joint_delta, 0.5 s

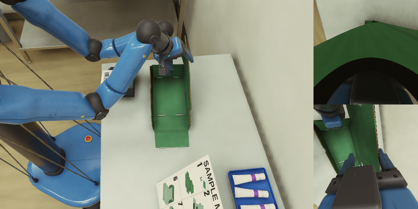R joints -26 39 103 -5 -110 -67, 627 33 1130, 52 17 -84, 85 -5 52, 70. L joints -2 28 87 9 -109 2, 602 167 917, 8 -15 -99, -6 -99 14, 24. Torso joints 679. Base. Camera 482 -560 1827, 5 51 -86, 100 -9 0

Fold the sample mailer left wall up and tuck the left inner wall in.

R500501499500500500499 L500501493494502497498 B500500500
